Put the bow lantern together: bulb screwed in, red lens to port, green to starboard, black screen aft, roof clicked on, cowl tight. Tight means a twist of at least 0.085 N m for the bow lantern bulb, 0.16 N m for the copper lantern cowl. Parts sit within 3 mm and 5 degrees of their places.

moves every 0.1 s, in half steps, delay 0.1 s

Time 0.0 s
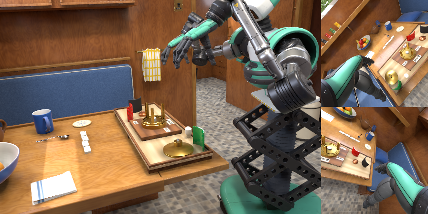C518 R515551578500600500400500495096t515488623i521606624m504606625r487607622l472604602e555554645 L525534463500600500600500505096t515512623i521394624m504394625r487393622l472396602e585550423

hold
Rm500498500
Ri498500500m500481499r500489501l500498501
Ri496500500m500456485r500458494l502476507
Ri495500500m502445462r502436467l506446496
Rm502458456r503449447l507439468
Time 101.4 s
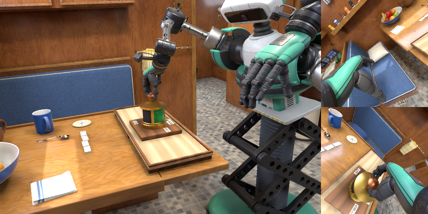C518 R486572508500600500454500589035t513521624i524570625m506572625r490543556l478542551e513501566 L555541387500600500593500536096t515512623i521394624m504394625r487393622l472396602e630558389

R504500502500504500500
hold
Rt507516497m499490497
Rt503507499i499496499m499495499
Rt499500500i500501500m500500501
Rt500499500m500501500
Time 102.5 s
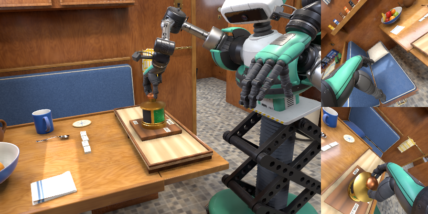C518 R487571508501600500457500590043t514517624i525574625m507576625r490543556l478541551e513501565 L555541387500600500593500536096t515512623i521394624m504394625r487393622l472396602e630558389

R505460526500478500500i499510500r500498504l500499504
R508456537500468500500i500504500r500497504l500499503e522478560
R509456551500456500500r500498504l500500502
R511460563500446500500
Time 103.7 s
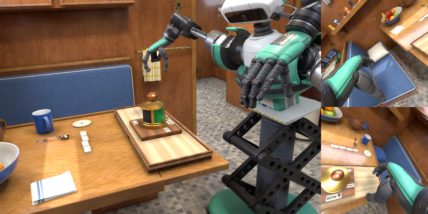C518 R492551536500600500403500525063t515508624i524586625m507586625r490540566l478539559e532512613 L555541387500600500593500536096t515512623i521394624m504394625r487393622l472396602e630558389

hold
R500500500500500500500
hold
hold
hold
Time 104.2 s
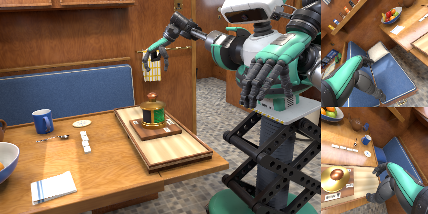C518 R492550537500600501403500525063t515508624i524586625m507586625r490540566l478539560e533513614 L555541387500600500593500536096t515512623i521394624m504394625r487393622l472396602e630558389

hold
hold
hold
hold
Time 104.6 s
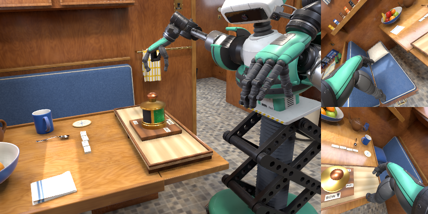C518 R492551537500600500403500525063t515508624i524586625m507586625r490540566l478539560e533513614 L555541387500600500593500536096t515512623i521394624m504394625r487393622l472396602e630558389

hold
hold
hold
hold
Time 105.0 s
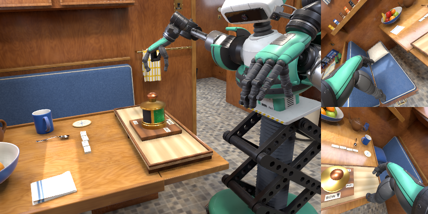C518 R492551537500600500403500525063t515508624i524586625m507586625r490540566l478539560e533513614 L555541387500600500593500536096t515512623i521394624m504394625r487393622l472396602e630558389

done
